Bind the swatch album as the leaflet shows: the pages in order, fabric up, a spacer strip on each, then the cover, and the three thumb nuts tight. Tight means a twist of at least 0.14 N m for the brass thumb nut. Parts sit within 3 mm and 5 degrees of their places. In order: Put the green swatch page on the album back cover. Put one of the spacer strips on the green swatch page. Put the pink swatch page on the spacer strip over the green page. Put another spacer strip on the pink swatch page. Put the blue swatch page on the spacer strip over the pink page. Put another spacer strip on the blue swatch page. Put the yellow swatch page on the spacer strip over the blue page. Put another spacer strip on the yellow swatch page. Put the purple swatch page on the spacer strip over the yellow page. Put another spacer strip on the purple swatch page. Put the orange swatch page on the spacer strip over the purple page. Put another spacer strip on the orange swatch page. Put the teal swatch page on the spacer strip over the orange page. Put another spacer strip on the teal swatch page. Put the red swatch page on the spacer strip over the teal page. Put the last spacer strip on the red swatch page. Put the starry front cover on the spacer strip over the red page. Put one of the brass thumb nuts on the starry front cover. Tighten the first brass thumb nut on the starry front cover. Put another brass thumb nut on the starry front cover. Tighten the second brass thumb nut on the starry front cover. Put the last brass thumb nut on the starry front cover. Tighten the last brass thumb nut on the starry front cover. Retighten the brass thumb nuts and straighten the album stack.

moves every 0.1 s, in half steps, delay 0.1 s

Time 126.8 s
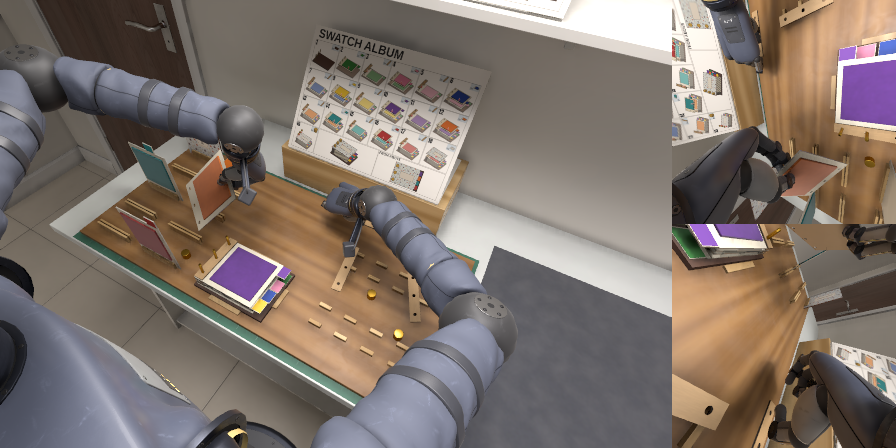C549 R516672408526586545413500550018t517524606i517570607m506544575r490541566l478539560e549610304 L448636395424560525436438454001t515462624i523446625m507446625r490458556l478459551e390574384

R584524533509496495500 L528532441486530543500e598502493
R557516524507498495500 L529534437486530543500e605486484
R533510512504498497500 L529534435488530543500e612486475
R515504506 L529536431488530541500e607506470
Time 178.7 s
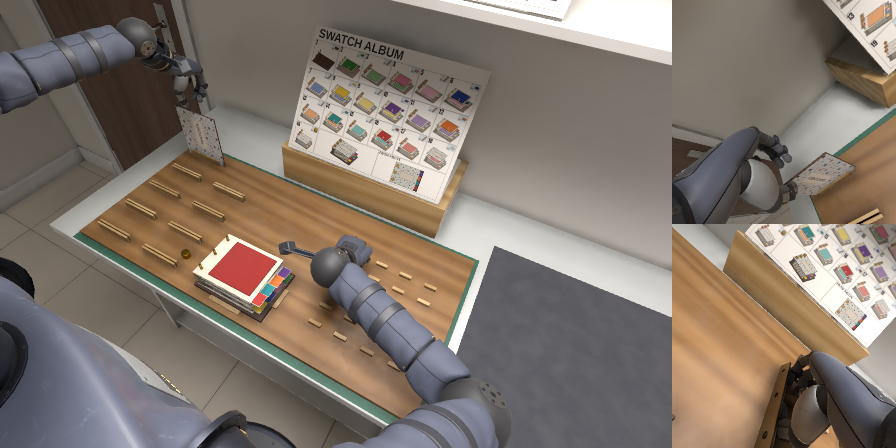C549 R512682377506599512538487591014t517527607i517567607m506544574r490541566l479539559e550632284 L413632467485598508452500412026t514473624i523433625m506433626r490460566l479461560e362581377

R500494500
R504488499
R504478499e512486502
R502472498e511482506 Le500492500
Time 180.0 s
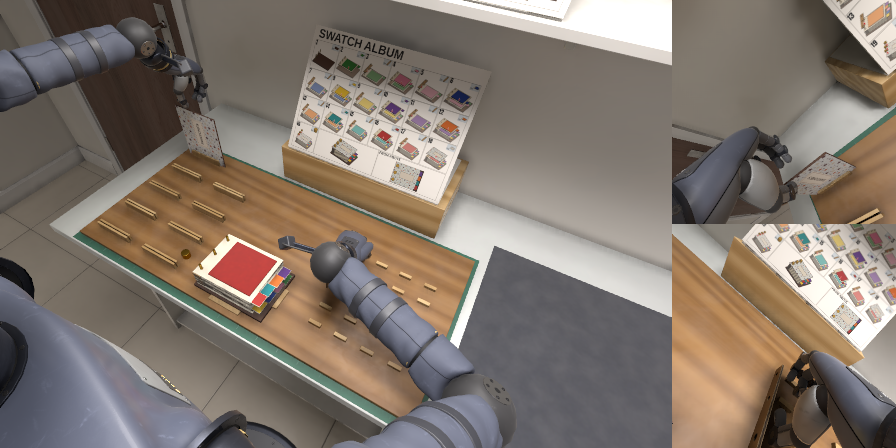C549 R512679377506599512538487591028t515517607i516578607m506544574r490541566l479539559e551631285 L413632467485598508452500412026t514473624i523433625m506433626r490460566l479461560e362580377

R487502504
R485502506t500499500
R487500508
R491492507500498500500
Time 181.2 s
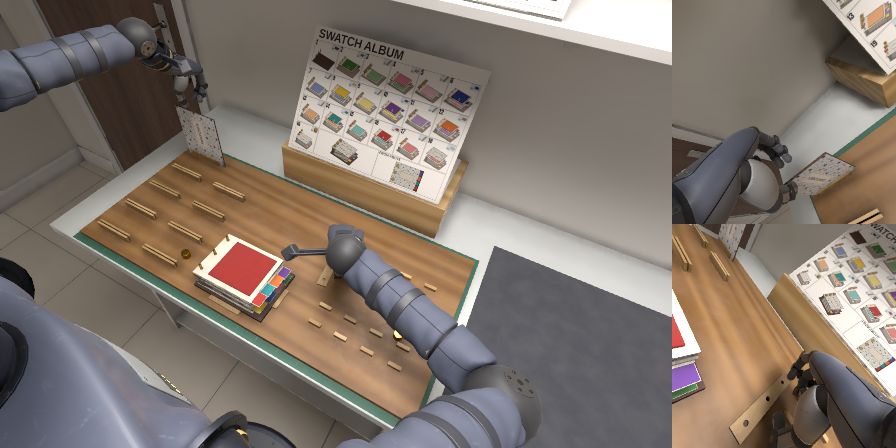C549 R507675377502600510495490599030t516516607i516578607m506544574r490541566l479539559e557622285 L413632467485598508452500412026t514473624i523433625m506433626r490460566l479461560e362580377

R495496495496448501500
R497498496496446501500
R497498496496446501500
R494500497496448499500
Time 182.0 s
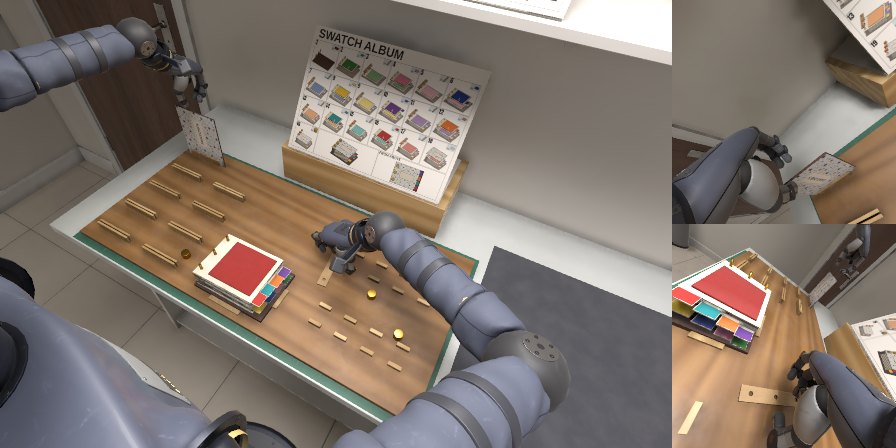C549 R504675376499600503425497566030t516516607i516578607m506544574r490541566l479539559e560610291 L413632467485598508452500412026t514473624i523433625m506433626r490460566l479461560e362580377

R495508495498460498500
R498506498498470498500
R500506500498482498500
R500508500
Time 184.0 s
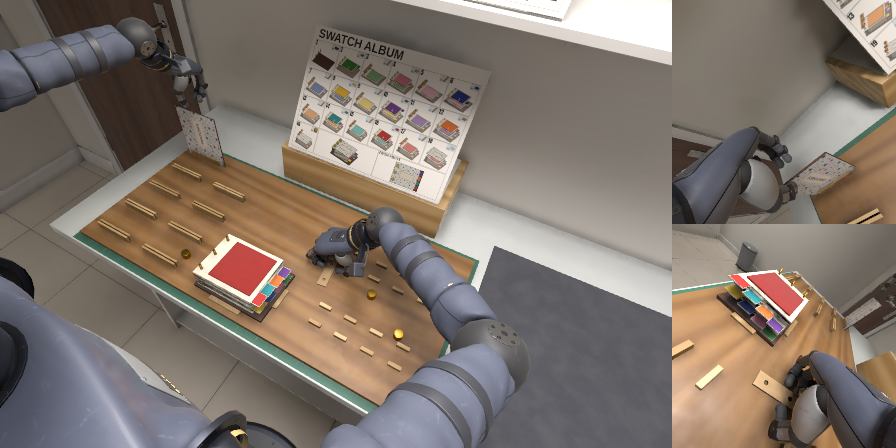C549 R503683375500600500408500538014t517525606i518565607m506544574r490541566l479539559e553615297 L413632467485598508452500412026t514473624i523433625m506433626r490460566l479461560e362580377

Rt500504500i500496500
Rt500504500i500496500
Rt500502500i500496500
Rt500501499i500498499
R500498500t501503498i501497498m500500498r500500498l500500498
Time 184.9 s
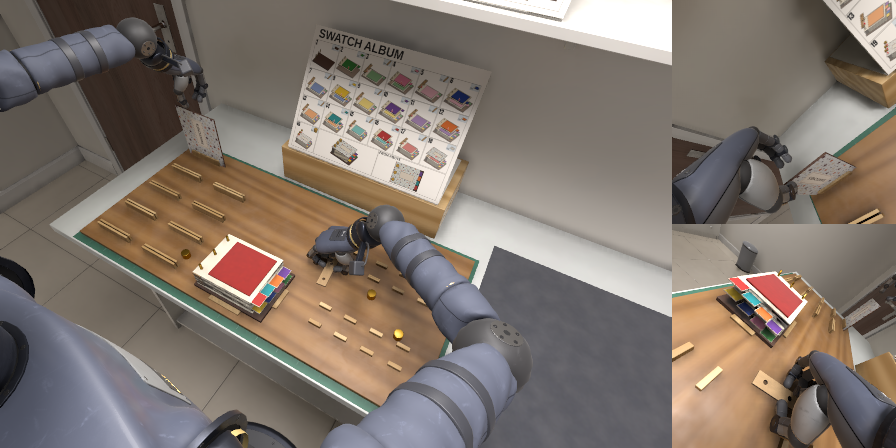C549 R503681375500600500408500538008t518530606i518563608m506544571r490541563l479539557e554614297 L413632467485598508452500412026t514473624i523433625m506433626r490460566l479461560e362580377

R450434493494506503500t500505498i501492497m500500497l500500498
R435426491492506501500m500500497r500500497l500500498e499460522
R420428491492506501500t500506497i501491496m500500497l500501498e492456529
R406444495496506499500e479466538
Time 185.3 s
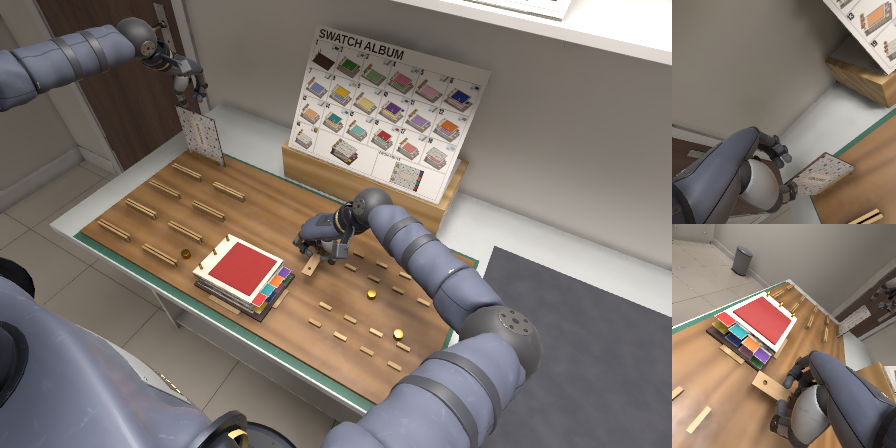C549 R493668373499600496409501542008t518530607i518562608m506544568r490540560l479539554e554608299 L413632467485598508452500412026t514473624i523433625m506433626r490460566l479461560e362580377

R395464500498504500500m500500497r500501498l500501498e464478546
R387482501e451488552
R383492500500502500500e445496549
R385498501502504502500m500501499r500501499l500501499e439498548
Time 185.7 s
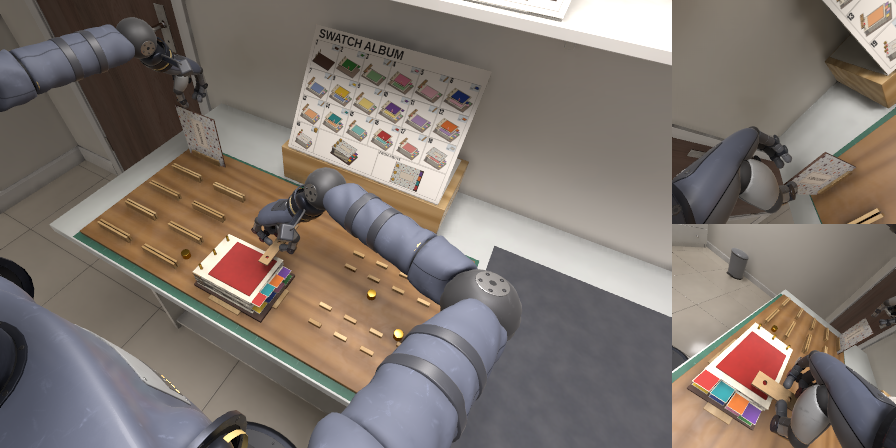C549 R471659372499600493410502544008t518530607i518562608m506544564r490541558l478541552e547602309 L413632467485598508452500412026t514473624i523433625m506433626r490460566l479461560e362580377

R389502499502504502500
R401506499502504502500
R415508499r499501499
R441506500500502502500
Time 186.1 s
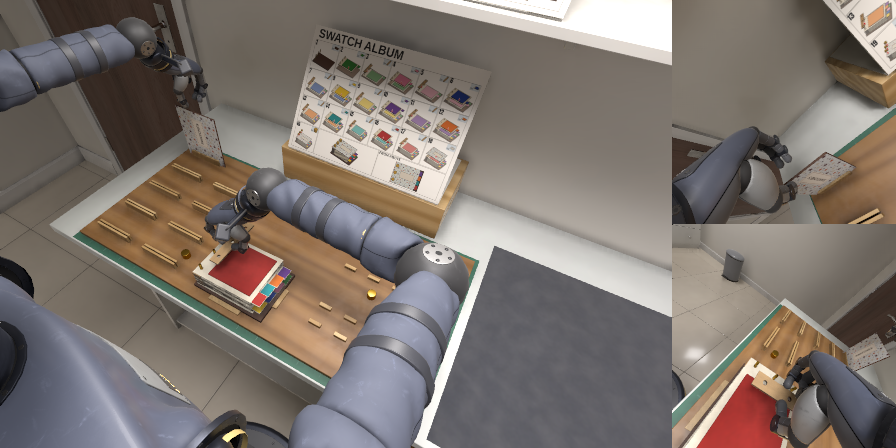C549 R445660372498600494412501547009t518530607i518562608m506545563r490542557l478542551e530603320 L413632467485598508452500412026t514473624i523433625m506433626r490460566l479461560e362580377

R466506501500502502500
R486508500
R496510497
R500510498
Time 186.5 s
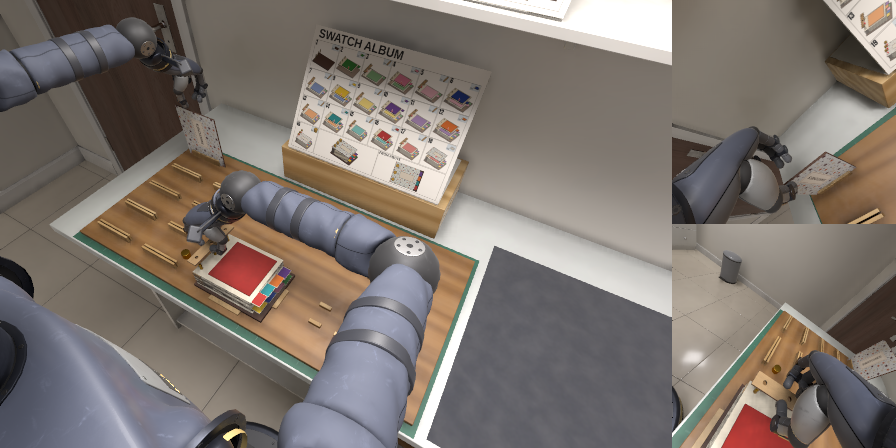C549 R438661372497600493412501548009t518530607i518562608m506545563r489543556l478542551e527604321 L413632467485598508452500412026t514473624i523433625m506433626r490460566l479461560e362580377

R500506498
R500504500
R500504500
hold
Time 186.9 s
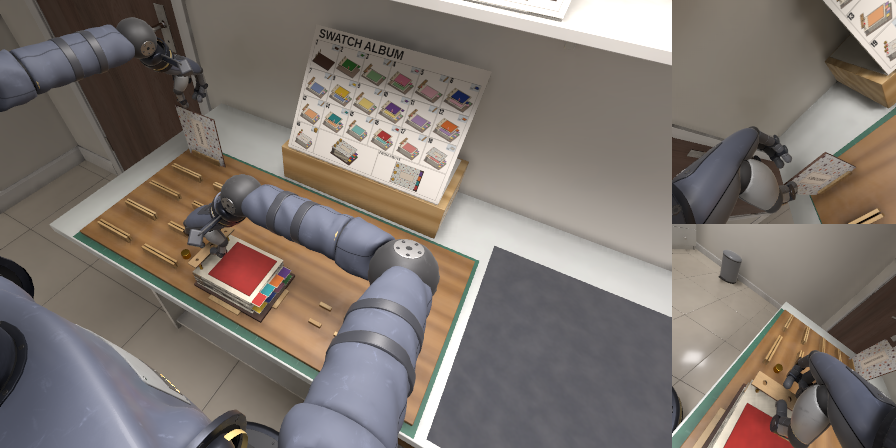C549 R438663372497600494412501548009t518530607i518562608m506545563r489543556l478542551e527605321 L413632467485598508452500412026t514473624i523433625m506433626r490460566l479461560e362580377

hold
hold
R502504498500498500500 L504514501
R502508498498494500500 L506530503502500500500
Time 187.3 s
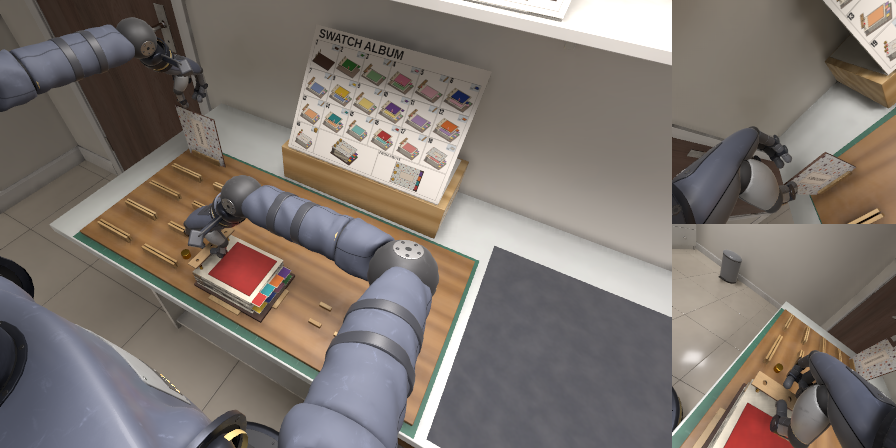C549 R438663372497600494412500548009t518530607i518562608m506545563r489543556l478542551e527605321 L413632467485598508452500412026t514473624i523433625m506433626r490460566l479461560e362580377

R502510500 L506552503
R500508500 L504564503
R500508498 L502552502
R500508498t499506497 L500530500
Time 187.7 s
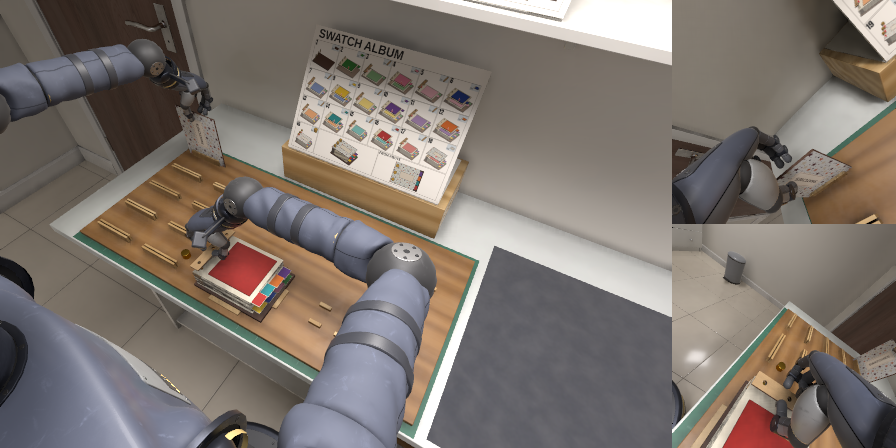C549 R438665372497600493411501546009t518530607i518562608m506545563r489543556l478542551e526606321 L414643468484598509452500412026t514473624i523433625m506433626r490460566l479461560e363584378

R500508500 L500512498
R500508500
R500508500e497518496
R500508500e497522494
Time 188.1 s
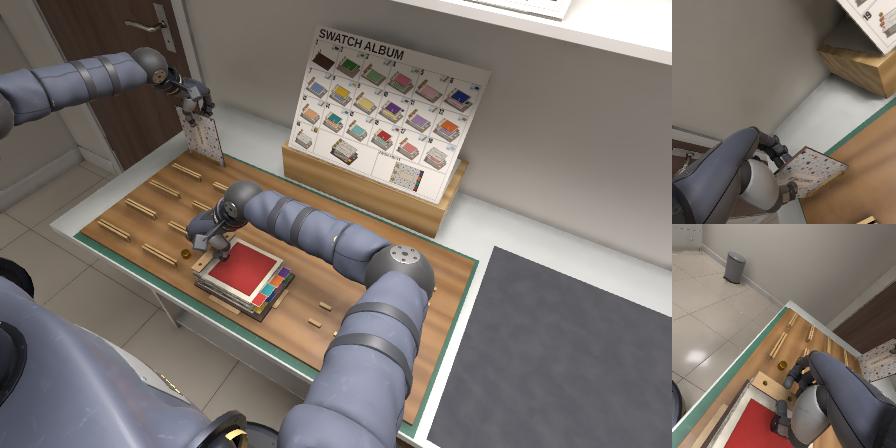C549 R438667372497600493411501546009t518530607i518562608m506545563r489543556l478542551e526607320 L414646468485598509452500412026t514473624i523433625m506433626r490460566l479461560e363585378

Re499514496
hold
hold
hold
R500500498500502500500t499509495i502488494 Lt501496500i500504500m500506499
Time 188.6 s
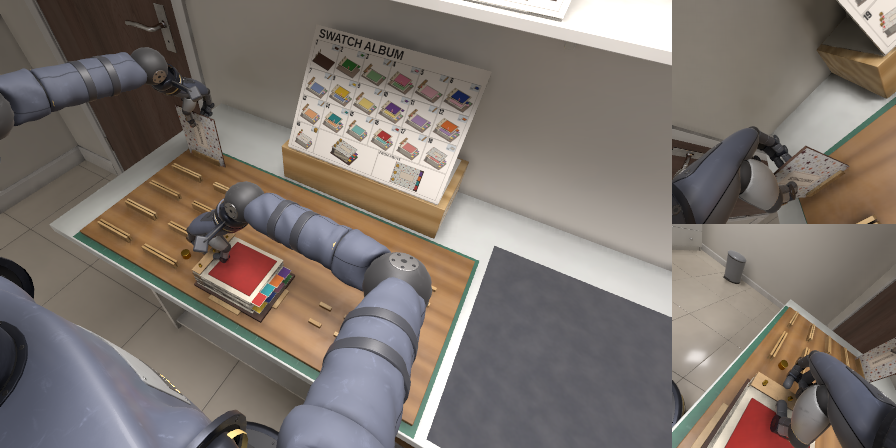C549 R438668372497600493411501546009t517530607i518562608m506545563r489543556l478542551e525610319 L414646468485598509452500412026t514473624i523433625m506433626r490460566l479461560e363585378

R500502498500504500500t499510495i502488493
R502506498
R502508498500502500500 Lt500497500i500504500m500504500
Lt500497500i500504500m500504500
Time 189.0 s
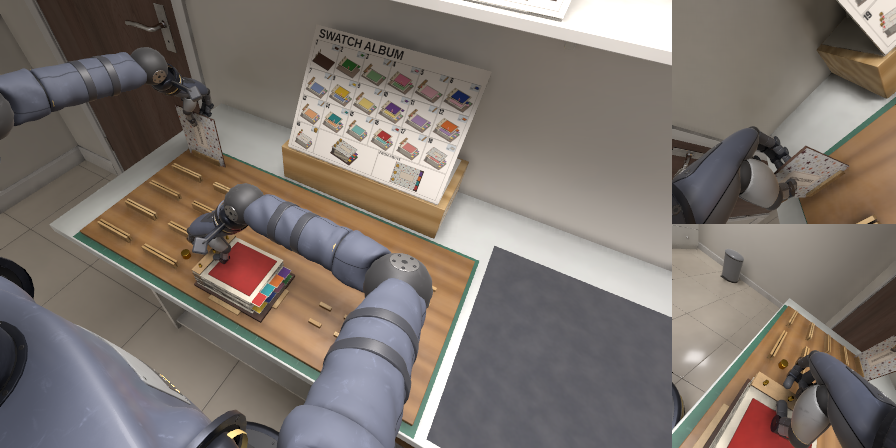C549 R438669372497600493412501547009t517530607i518562608m506545563r489543556l478542551e526611319 L414646468485598509452500412017t515470624i523436625m506438625r490460566l479461560e363585378

R500504500 L500500500t500497500i500504500m500504500
Lt500497500i500504500m500504500
Lt500497500i500504500m500504500
Lt500497500i500504500m500504500
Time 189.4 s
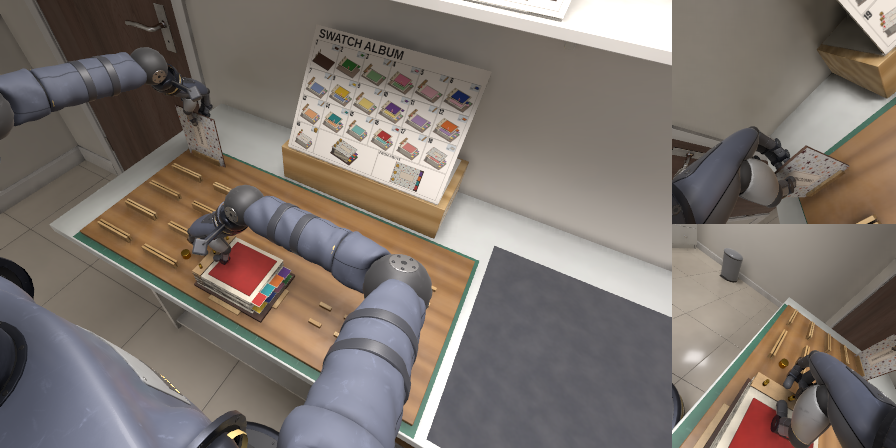C549 R438669372497600493412501548009t517530607i518562608m506545563r489543556l478542551e526611319 L414646468485598509452500412008t515466624i524442625m506444625r490460566l479461560e363585378

Lt500496500i500504500m500504500
Li500504500m500504500
Rt500509495i503488494 Lt500501500i500505500m500499500
Rt500504498i501495498 Lt500496499i500501500m500502499
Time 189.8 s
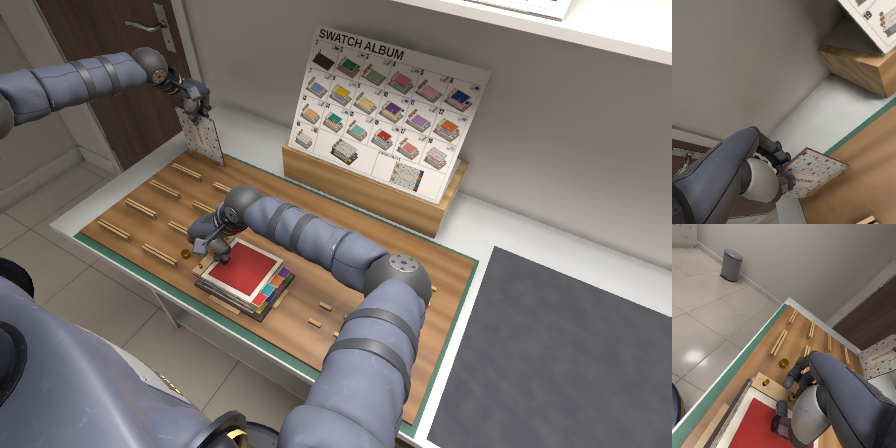C549 R438669372497600493412501548009t517530607i518562608m506545563r489543556l478542551e526611319 L414646468485598509452500412002t515464624i524446625m506447626r490460566l479461560e363585378

Rt500499500i500501500 Lt501488496i499503498m500505497r500500498l500500498
R502500498t500498500i499502500 Lt502480493i498506497m499509496r500500497
Rt500496500i499503500 Li498508496m499509495r500500497l501500497
Rt499495501i499504500 Lt502482493i498509496m499510495r500500497
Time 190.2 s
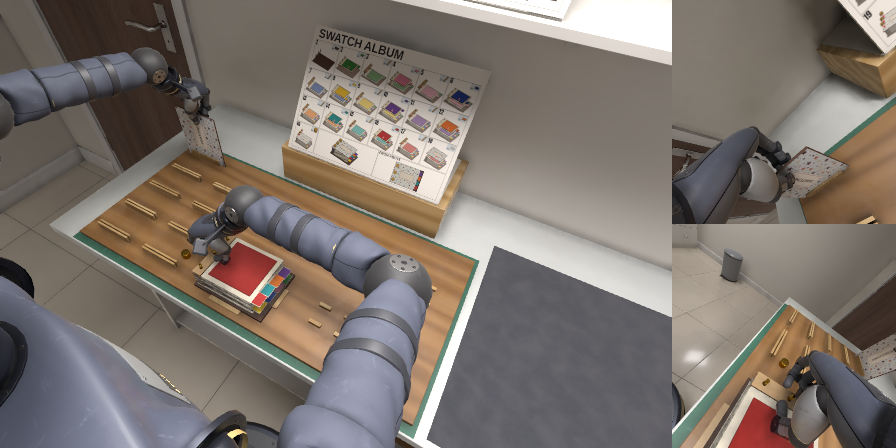C549 R438669372497600493412501548010t517529606i518563608m506545563r489543556l478542551e526611319 L414646468485598509452500412000t515461624i523447625m506447625r490460564l479461558e363585378

Rt499493501i499506500m500499504r500499502l500499501 Lr500500497l501500498
Rt499494500m500500506r500500504l500500503 Li498508497r500500497l500500498
Rt500494500i500502499m500500506r501497505l500499504 Lr500500497l500500498
Rt500494501m500500506r501498506l501497504
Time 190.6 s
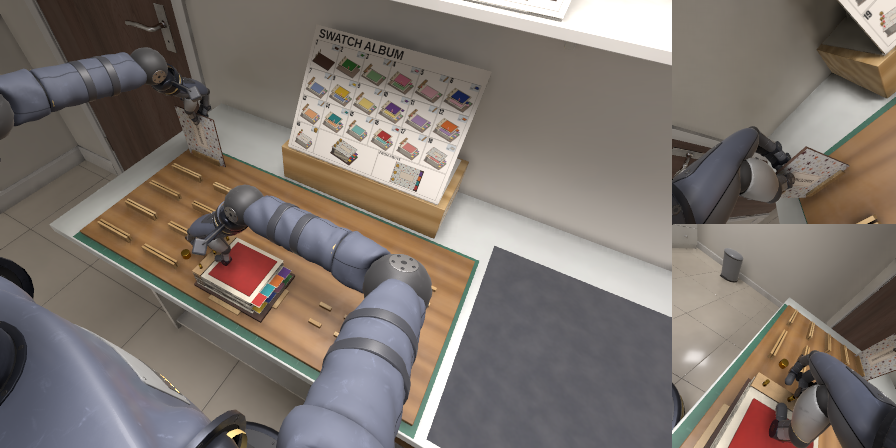C549 R438669372497600493412501548016t517525606i517570608m506544568r489542559l478541553e526611319 L414646468485598509452500412000t515461624i523447625m506447625r490460560l479461555e363585378

Rm500499505r500499505l501498505 Lr500499497l500499498
R500498500t500497501m500499504r500500504
R500496500
R498484500t500499500l500500501 Lr500499499l500499498
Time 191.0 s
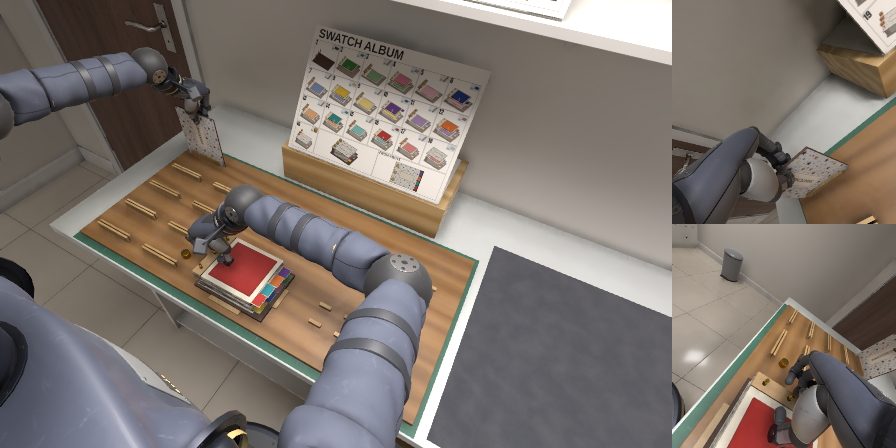C549 R438669372497600493412501548020t517521606i517569607m506543574r490540565l479539558e526611319 L414646468485598509452501412000t515461624i523448625m506448625r490459557l479460553e363585378

R500470500t500503500r500500501l500500501 L500498500
R511462495t500504500 L500486500
R528460490502500500500 L500470498t501482493r499499499l500499499
R556458475 L508462489499504504500
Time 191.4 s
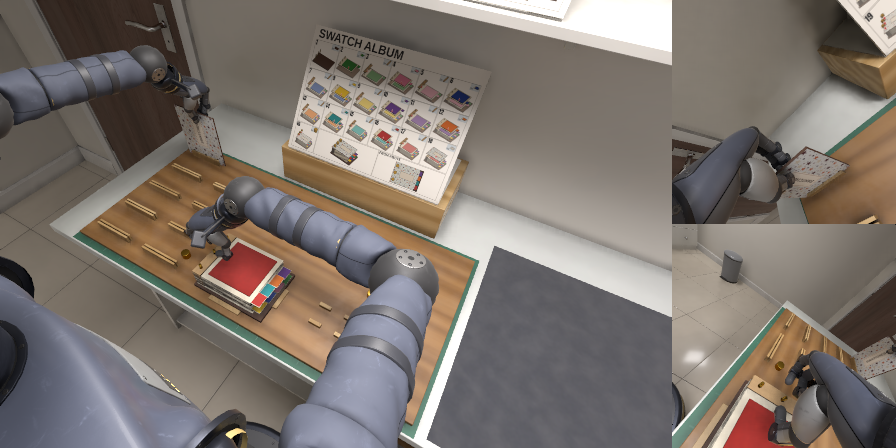C549 R440663371497600493412501548018t517523607i517569607m506543574r490540566l479539559e527608319 L413644468485598509452500412000t515461624i523448625m506448625r490458556l479459551e363585378

R584454461502502500500e584470459 L517464476497510510500
R601462453e594472444 L535470448494518517500
R608474450502500500500e592482432 L551474420490524527500e502470502
R610486448e585490421 L559478403489528535500e516466504
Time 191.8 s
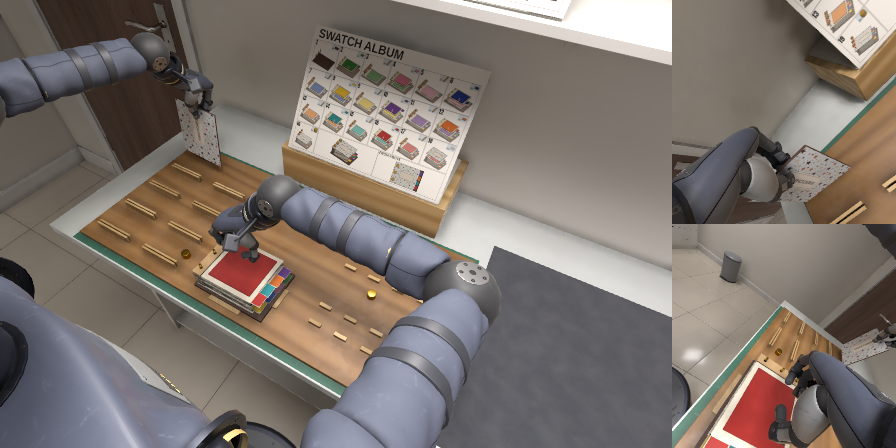C549 R458654363497600495413500549017t517524607i517569607m506543574r490540566l479539560e544603311 L418637460476597508444493418000t515461624i523447625m506448625r490458556l478458551e362582378

R612494446e580490412 L565480394489530539500e527468508
R612502446500498498500 L565486388487532541500e541474513
R612506448 L564494383486532543500e550476515
R612510450 L564502383488530543500e562478516
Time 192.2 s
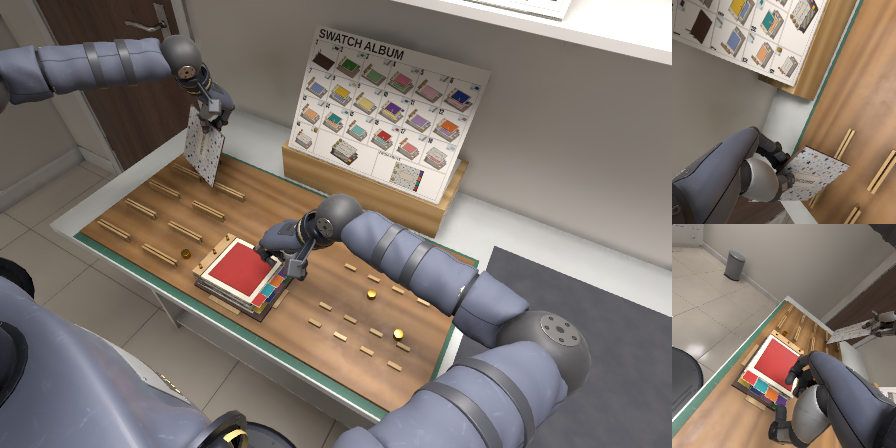C549 R486653351498600497412500548017t517524607i517569607m506543574r490540566l479539560e565600287 L433633434448585509432465436000t515461624i523447625m506448625r490458556l478458551e370574380

R611508452500500498500 L564508385490530543500e575478516
R611506452 L562514385490530543500
R612506450 L560518383488530545500
R612506450500500498500 L560522381488530545500
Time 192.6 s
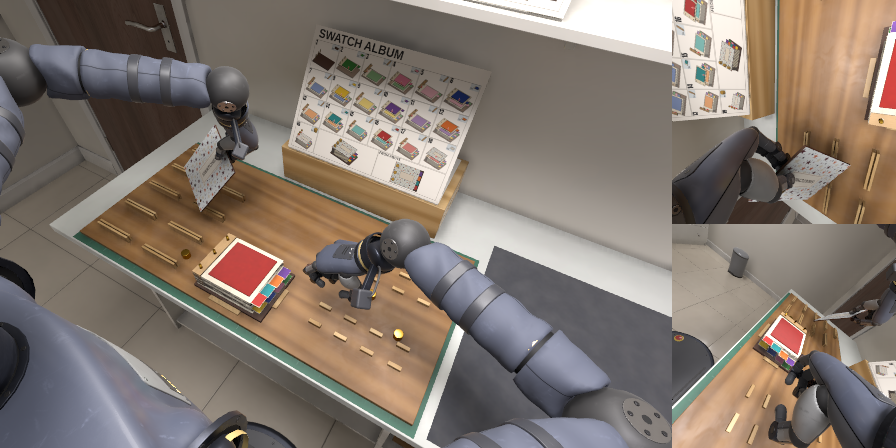C549 R510655341498600498412500548017t517524607i517569607m506543574r490540566l479539560e574599265 L445635410427566518435439455000t515461624i523447625m506448625r490458556l478458551e388571383

R613506453 L560528383490530545500
R613506453e509482418 L558534385490530543500e628510491
R611508452500498500500e504480426 L557540389488530543500e630518479
R611504452 L555542390488532543500e635534468
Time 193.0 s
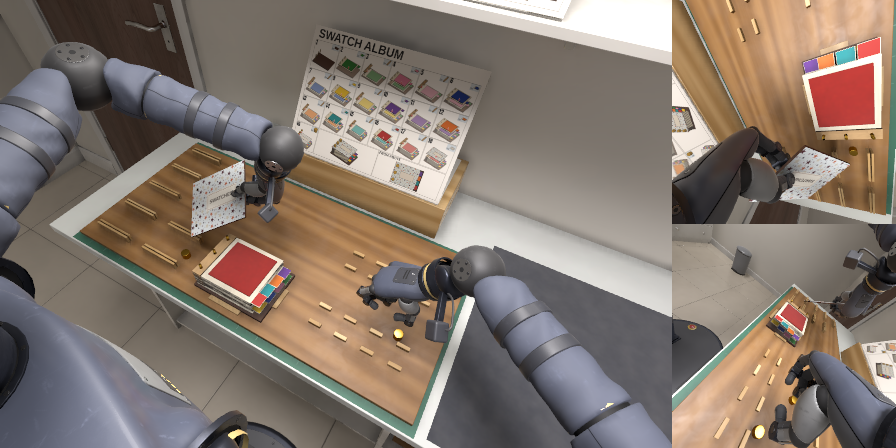C549 R532656332499600498412500548017t517524607i517569607m506543574r490540566l479539560e576597251 L456640388416544530448419472000t515461624i523447625m506448625r490458556l478458551e408572383

R613500455500500498500 L555544390488532541500e629542457
R615498457 L557546391488532541500e625554444
R615500455500500498500 L558550395487532541500e609586436
R613500455 L555548406485530536500e592596432
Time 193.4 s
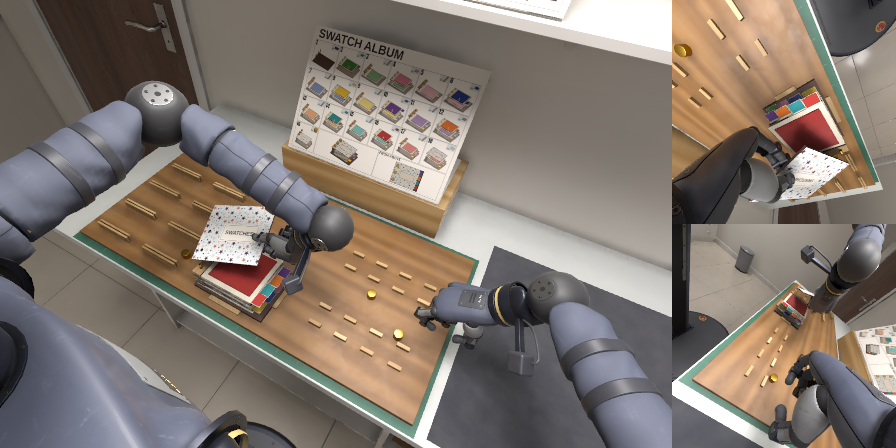C549 R557656322499600499412500548017t517524607i517569607m506543574r490540566l479539560e576594238 L469649365415520549472405490000t515461624i523447625m506448625r490458556l478458551e436581374

R609500456 L549542420486526530500e574570431
R598500459500500498500 L536532442489520521500e558536441
R588500461 L523520465492512513500
R565500470 L512512483495506505500
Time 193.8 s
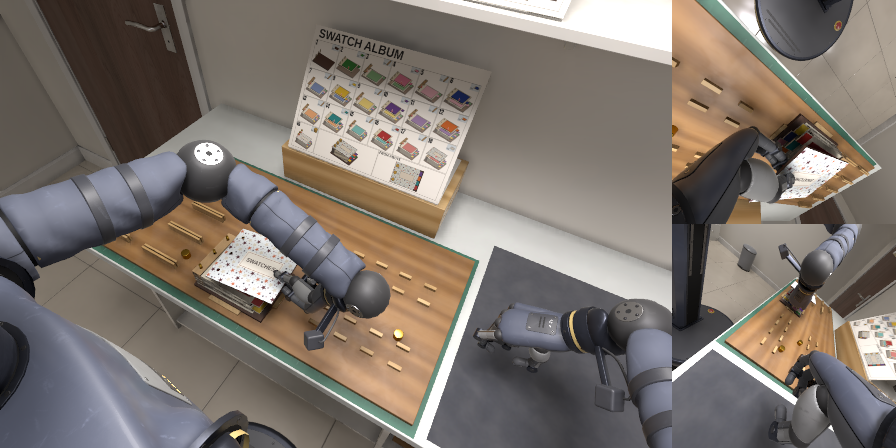C549 R580656313500600500412500548017t517524607i517569607m506543574r490540566l479539560e575592233 L479657350422509561491400503000t515461624i523447625m506448625r490458556l478458551e454596360

R541498483500500500500 L503510494
R519498492 L498510500500500500500
L498506502
L498504500
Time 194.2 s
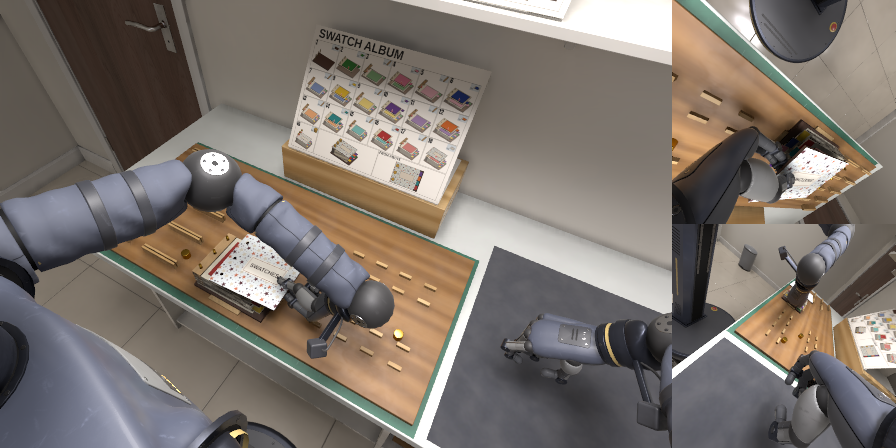C549 R588656309500600500412499548017t517524607i517569607m506543574r490540566l479539560e575592233 L480659349422508562493400504000t515461624i523447625m506448625r490458556l478458551e456598357

hold
hold
L487502508500502502500
L470502516499502504500
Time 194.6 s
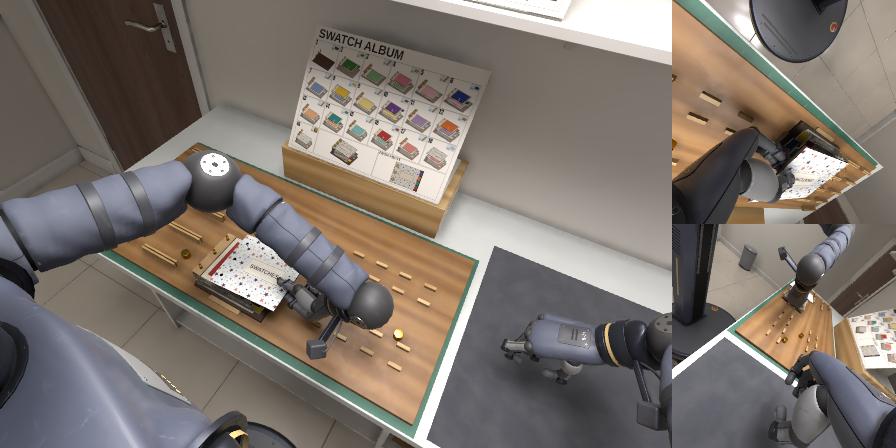C549 R588656309500600500412500548017t517524607i517569607m506543574r490540566l479539560e575592233 L480659349422508563493400504000t515461624i523447625m506448625r490458556l478458551e456598357

L452502526499502506500
L443504531499502506500
L450502528501500506500
L465500518499500504500
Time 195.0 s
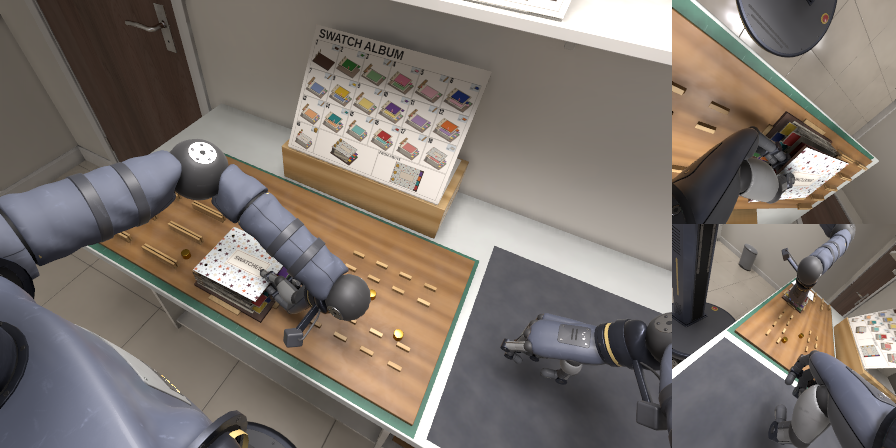C549 R588656309500600500412500548017t517524607i517569607m506543574r490540566l479539560e575592233 L470660355423505564497400505000t515461624i523447625m506448625r490458556l478458551e450598363

L485496508498500500500
L496496501497500496500e484502512
L498500500
L498504500t500482493i499507497m499510495r500499500
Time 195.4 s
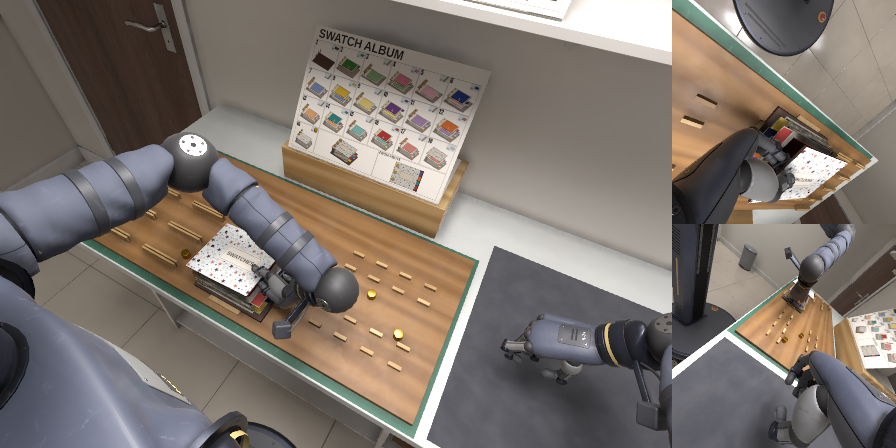C549 R588656309500600500412500548017t517524607i517569607m506543574r490540566l479539560e575593233 L466659356423507564496400506000t515461624i523447625m506448625r490458556l478458551e445598367

hold
hold
hold
hold
L500500502496500497500
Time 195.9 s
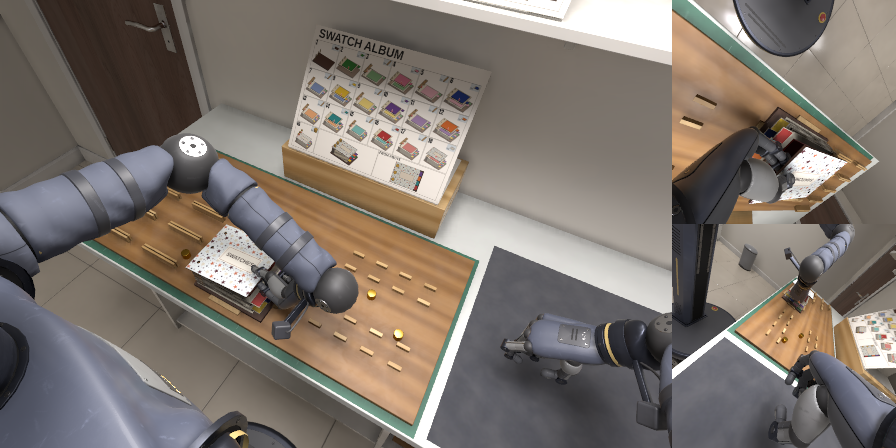C549 R588656309500600500412500548017t517524607i517569607m506543574r490540566l479539560e575593233 L466660356423507564496400506000t515461624i524447625m505448625r490457556l478458551e445598367

L498498502494500497500e487506508
L498498502495500495500
L498498502497500496500
L500498500497500496500
